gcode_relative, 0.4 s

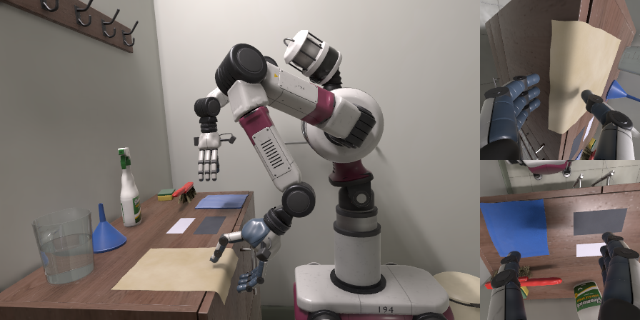R 540 56 153, 0 0 -100, 0 100 0, 126, tips 0 -75 145, 23 74 147, 0 74 147, -23 74 147. L 416 455 -6, 70 0 -71, 71 1 70, 67, tips 0 44 145, 23 -41 146, 0 -41 146, -23 -41 147. Camera 278 1098 344, 15 -98 -14, -99 -14 -7

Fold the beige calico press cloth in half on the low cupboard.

T1 G91 G1 X0.0 Y-0.1 Z0.0
T2 G91 G1 X23.0 Y-0.3 Z-0.7 A0.0 B-0.2 C0.0 S67.0
T2 M100 (thumb) 0.0 3.0 0.0
T2 M100 (index) 0.0 -2.4 0.0
T2 M100 (middle) 0.0 -2.6 0.0
T2 M100 (ring) 0.0 -3.0 0.0
